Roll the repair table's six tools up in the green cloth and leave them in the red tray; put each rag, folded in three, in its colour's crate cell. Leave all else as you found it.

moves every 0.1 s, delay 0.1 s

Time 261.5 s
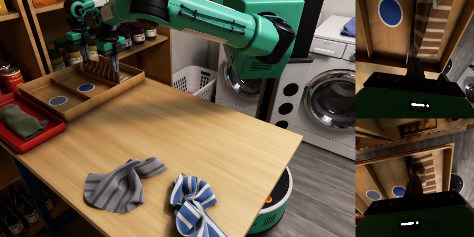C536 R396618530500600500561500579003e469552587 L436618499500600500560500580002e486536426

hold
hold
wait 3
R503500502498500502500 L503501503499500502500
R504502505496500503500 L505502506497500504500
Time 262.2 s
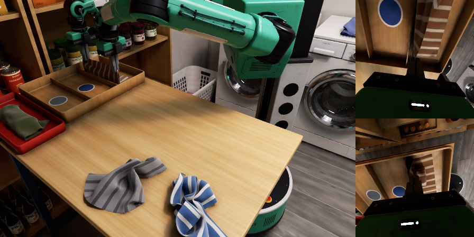C536 R396618530499600500561501579003e469552587 L436619500500600499560500580002e486536426

R505502508495500504500 L506503508495500505500e499493516
R505503508494500506500 L506504508494500505500e499492519
R504503508494500506500 L507504510494500505500
R505504508494500506500 L507504510493500506500
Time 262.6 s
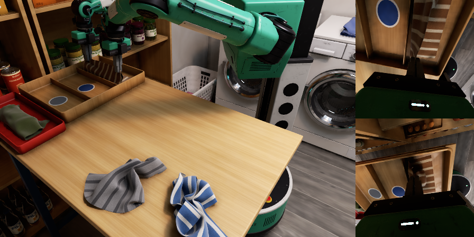C536 R398620533492599492560511579003e471551597 L438621503493599492560511579002e486533432

R506505507493500506500e506502523 L507505509493500507500
R506506508493500506500 L507506509493500507500
R506507509493500506500 L507507509493500506500
R506508509493500507500 L507507510493500506500
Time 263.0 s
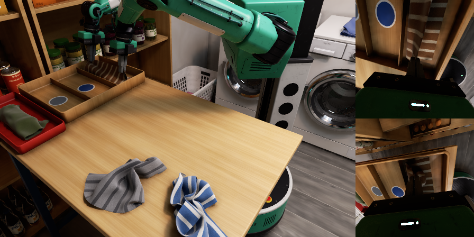C536 R400623537483597482559525577003e474551609 L440623508484597481558525577002e486530441

R505508508493500506500 L507508509493500506500
R505507507494500505500 L506508507494500506500
R504508506495500505500 L505508506495500505500
R503509506495500505500 L505508506496500505500
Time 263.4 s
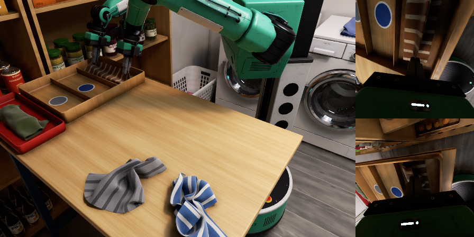C536 R401627540475593472556537574003e478554620 L443627512475593472556538574002e486528452

R503509505496500504500 L504509505496500504500e500502520
R504508504496500503500 L504508504496500503500e500503518
R504506503497500503500 L503506503497500503500e498507511
R503505502498500502500 L503505502498500502500e496510505
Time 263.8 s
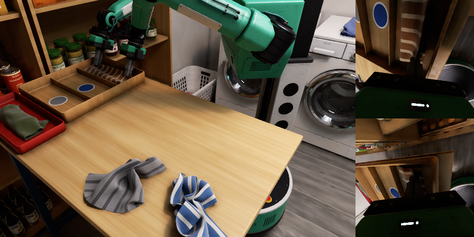C536 R402631543470589466554545571003e481558626 L444631514471589466554545571002e486529460

R502502500 L502502501499500501500e496508502
L501500500
hold
hold
R503500502 L503501500
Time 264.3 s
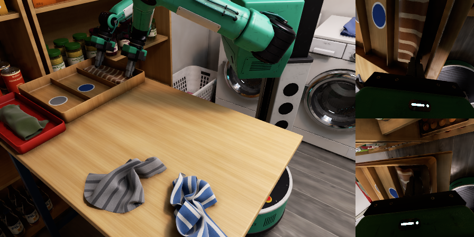C536 R403632543469588465553547571003e481559628 L444632515469588465553547571002e485531461

R504501503500500500504 L503502501500500500514
L502501501500500500505
R501499499500500501509 L501499500500500500507
L501500499
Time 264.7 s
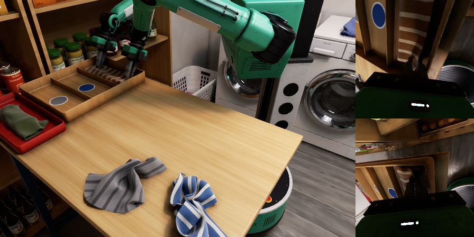C536 R404633544469588465553547571004e482559629 L445633516470589465553546571010e485531461

R500498498500500500506 L500498498500500501512
hold
R501496499 L502497499500500500503
R503491501501500499500 L503492500501500499500
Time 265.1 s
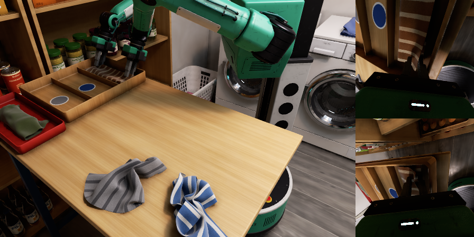C536 R403633544469588465553547570018e482559629 L444633515469588465553547571017e485531461

R504486502502500498504 L504487502502500498500
R505480502504500497500 L504481503503500497500
R506476502505500496504 L504477503504500496506
R504473499506500495500 L503474500506500495500e503492483
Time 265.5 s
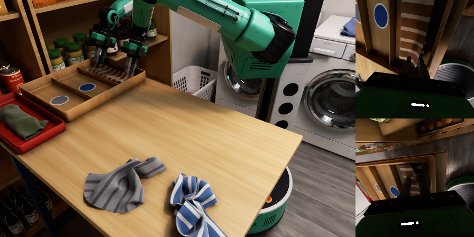C536 R404627545471590467554543572022e482556629 L446628516472590467554543572020e485529459

R502472496507500494506 L502472496507500494505e504492477
R502470491508500493500e491480475 L502469492508500493500e503494470
R503468488509500492505 L502467488509500492506e503496465
R503467487510500491500 L502468487510500491500e504498466
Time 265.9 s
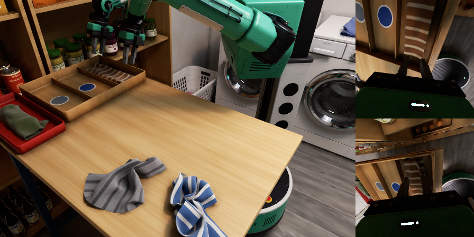C536 R405615544480595477558531576032e481548622 L446616515480595477558530576031e487525448

R503470489510500491503 L502471488509500491503
R502474491508500493500 L501475491508500493500
R501481492506500495500 L501481493506500495500
R501489495 L501490496503500497500
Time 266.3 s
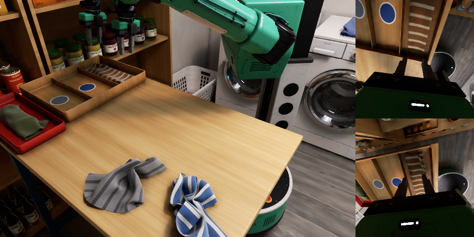C536 R406602539492599491560513579040e478540609 L447603510492599491560512579040e490524434

R501496499501500499500
hold
hold
L501499499
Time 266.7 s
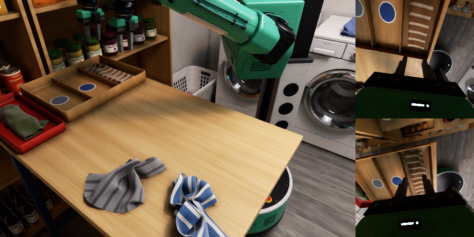C536 R406600538494600493561509579040e477539606 L447601510495600494561508579040e490525432

hold
hold
R501500499
hold
hold
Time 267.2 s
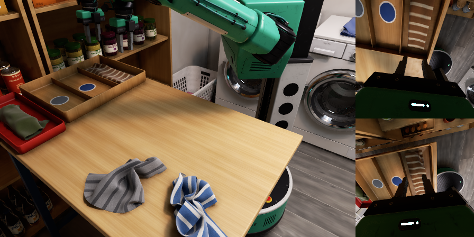C536 R406600538494600493561509579040e477539606 L446600509494600494561508579040e490525432

hold
R500509502501500500493
R498520504502500499482
R495529506502500498500
R494533507502500498491
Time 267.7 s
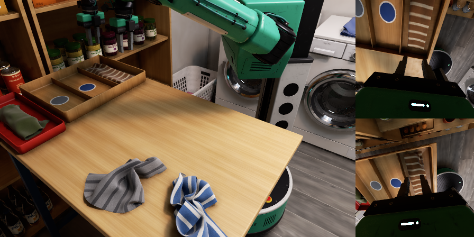C536 R405605539495600495561507579022e476541605 L447600509494600494561508579040e490525432

R495534507503500498500e492518491
R497531506503500498496e493515490
R497526505502500498500
R498520504
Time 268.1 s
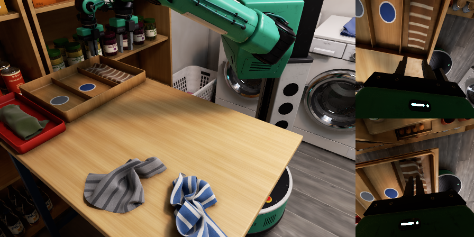C536 R403620542499600499561502579007e473548603 L446600510494600494561508579040e490524432

R499510502501500500500
hold
hold
hold
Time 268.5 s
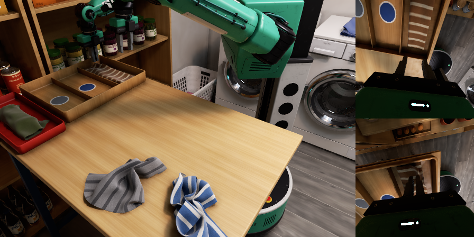C536 R402625543500600500561500579007e472551602 L446601510494600494561508579040e490524432

R501499500
hold
R501500500
R502502501
R502504501
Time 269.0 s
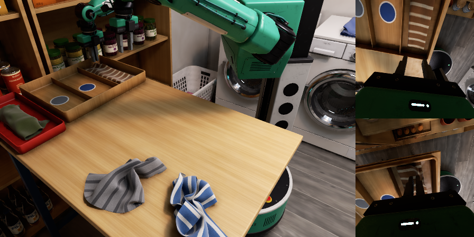C536 R402626543500600500561500579007e472551602 L446600509494600494561508579040e490524432

R502505501
R502505501
R502505501
R501505501
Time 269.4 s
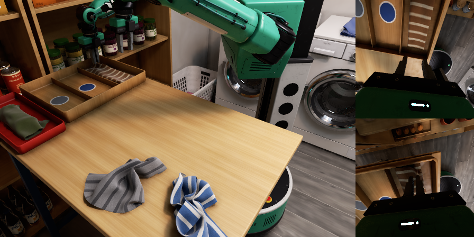C536 R402628543500600500561500579007e472553602 L446600509494600494561508579040e490524432

R501504501
R502504501
R502504500
R502504500
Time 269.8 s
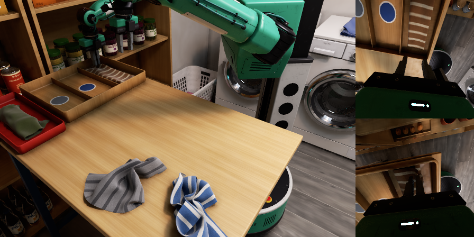C536 R402631544500600500561500579007e472554603 L446600509494600494561508579040e490524432

R502504501
R501504502
R501504502
R501504501
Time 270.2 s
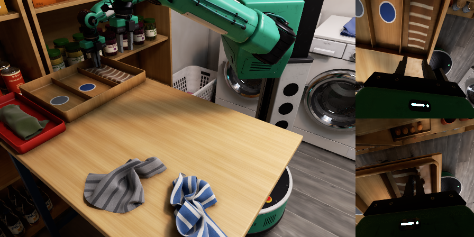C536 R402633545500600500561500579007e472555603 L446600509494600494561508579040e490524432

R502504501
R502504501500500500497
R502504501
hold
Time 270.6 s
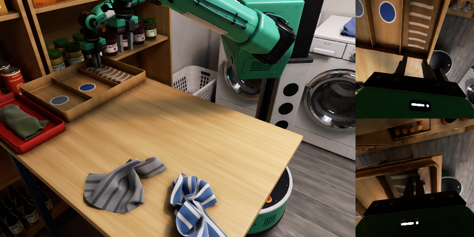C536 R402635545500600500561500579000e472556604 L446600509494600494561508579040e490524432

R501499500500500500508
hold
hold
hold
hold
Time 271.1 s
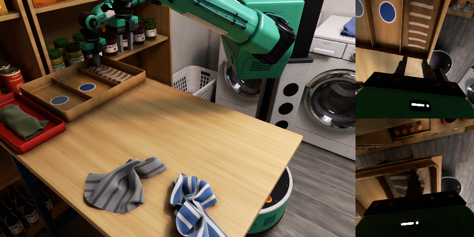C536 R402635545500600500561500579002e472556604 L446601509494600494561508579040e490525432

hold
hold
R501492499 L502498497
R501483500 L503498494
R501477500 L504497492
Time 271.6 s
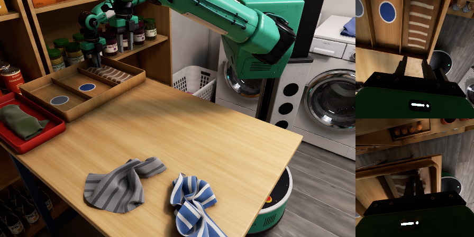C536 R402634545500600500561500579006e472556604 L447600509495600494561508579040e490524431

R502475499500500500505 L504497491
R503473496 L504497491
R505470493500500500511 L505497491
R508467489 L505496491
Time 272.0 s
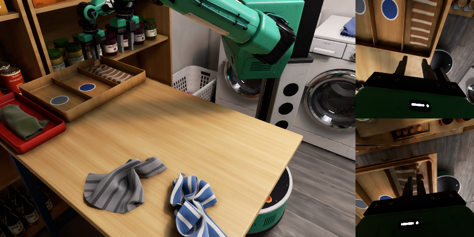C536 R403624545500600500561500579011e473551604 L448600506494600494561508579040e492524428

R510465485500500500511 L504496491
R510466484 L504497492
R510469484501500500507e502483488 L504498493
R509474486 L503498494
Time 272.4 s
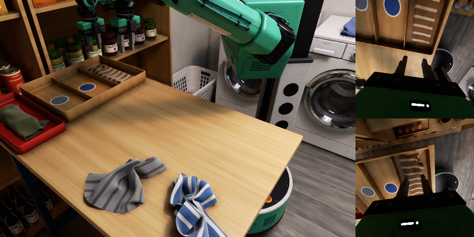C536 R406609539500600500561500579033e474544603 L449598502494600494561508579040e493523424

R507480488500500500500 L503498495
R504489493
hold
hold
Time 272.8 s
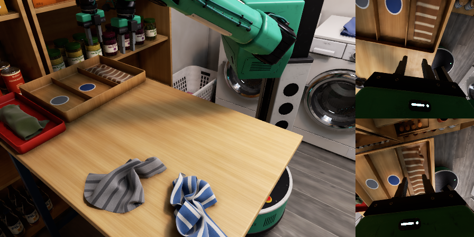C536 R409601534500600500561500579040e475539600 L450598500494600494561508579040e494523422

hold
R502499500
B500500503
B502500510
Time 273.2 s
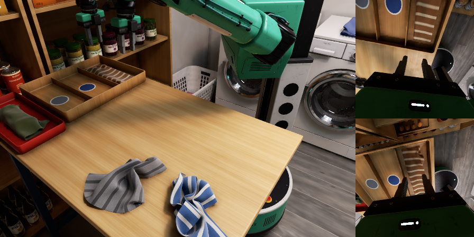C536 R409601534500600500561500579040e475539600 L450598500494600494561508579040e494523422

B504500521
B505499533
B507499543
B509499552
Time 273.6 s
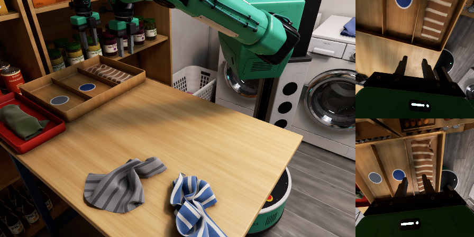C536 R406601520500600500554500584040e469539593 L450598489495600493554508584040e499523417

B510499560
B511499567
B512499573
B512499575
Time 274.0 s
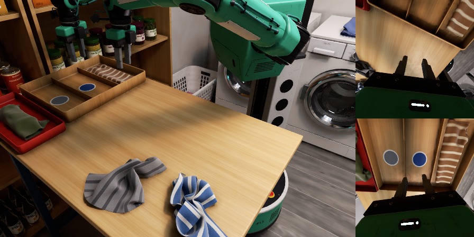C536 R404601485500600500537500593040e452539570 L453598463496600492537508592040e514523402

B512500577
B512500577
B512499573
B512499570
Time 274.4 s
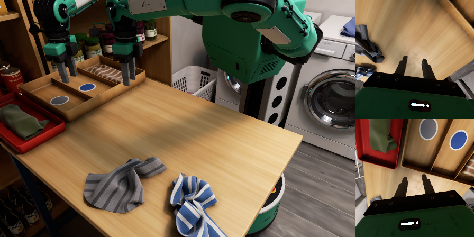C536 R411601442500600500515500599040e439539536 L464598432498600492514508599040e537523387

B510499564
B509499559
B508499550
B507499539
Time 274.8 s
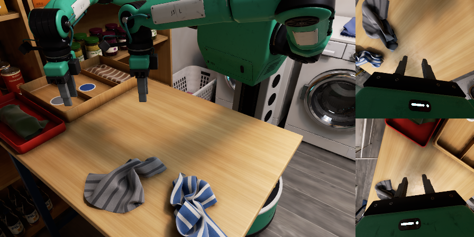C536 R424601410500600500495500600040e433539506 L478598410500600492495508600040e559523379

B505500529
B503500518
hold
hold
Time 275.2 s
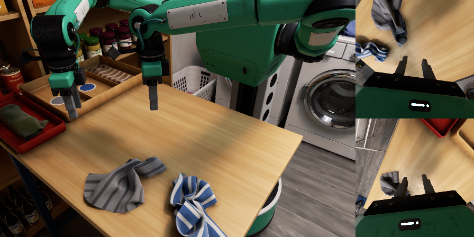C536 R431601397500600500488500599040e432539491 L485598402500600492488508599040e570523377

hold
hold
hold
hold
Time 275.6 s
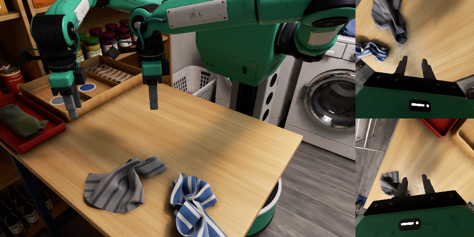C536 R431601398500600500488500599040e432539491 L484598402500600492488508599040e570523377

hold
R505508493500501500500
R509517485500503500500
R512524478500504500500
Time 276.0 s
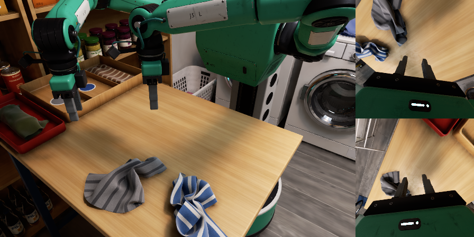C536 R432603396500600500489500599040e433540490 L484598403500600491488509599040e570523377

R514527474500504500500
R515529473500505501500
R515530474499505501500
R513529476499504500500
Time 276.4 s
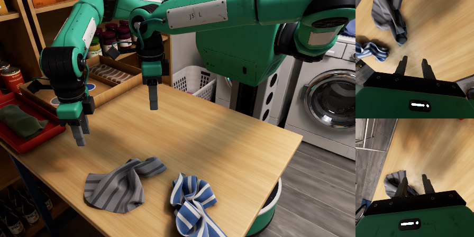C536 R438616384500600501496499600040e438547478 L484598402501600492488508599040e570523377

R511527479499503500500
R509524482499502500500
R508520485
R506517487500501501500
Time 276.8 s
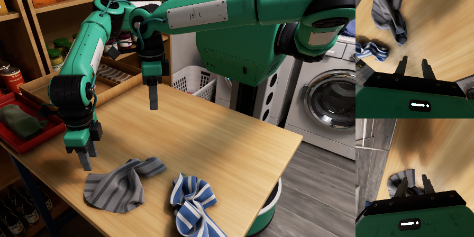C536 R443628375500600500501500600040e445556468 L484598402500600492488508599040e570523377

R504514489
R503512491
R502510493
R501507494
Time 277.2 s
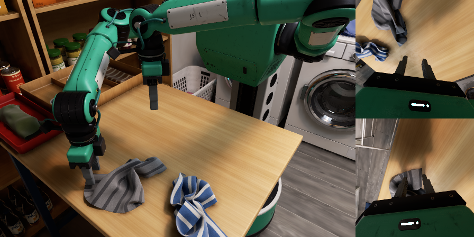C536 R444635370500600501501499600040e450562462 L484598402500600492488508599040e570523377

R501504496
hold
hold
R500499501
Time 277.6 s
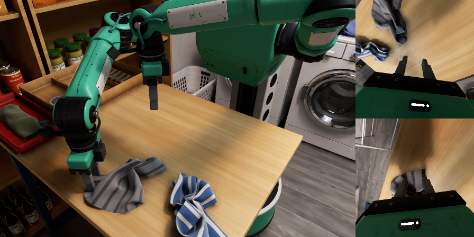C536 R444636368500600500501500600040e453565460 L484598402500600492488508599040e570523377

R500499501
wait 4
R500498502
hold
hold
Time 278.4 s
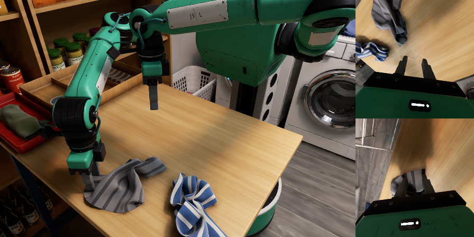C536 R444636368499600500501500600040e453565460 L484598402500600492488508599040e570523377

hold
R501500501
R501502501500500499500
R501503502
R501503502
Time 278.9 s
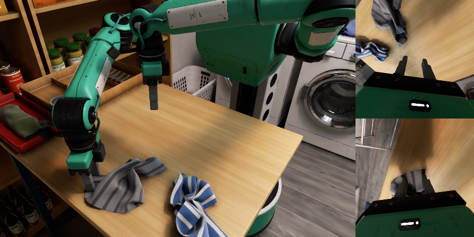C536 R444637368500600500501500600040e453565459 L484598402500600492488508599040e570523377

R500503502
R500504502
R501504502500500500497
hold
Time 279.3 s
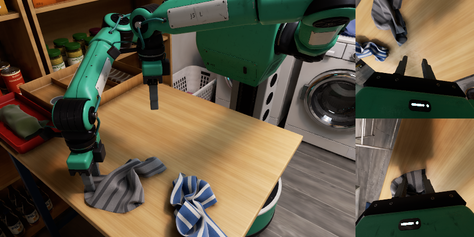C536 R444637368500600500501500600039e453566459 L485598402500600492488508599040e570523377

R500504503500500500496
hold
R501503504500500500496
hold
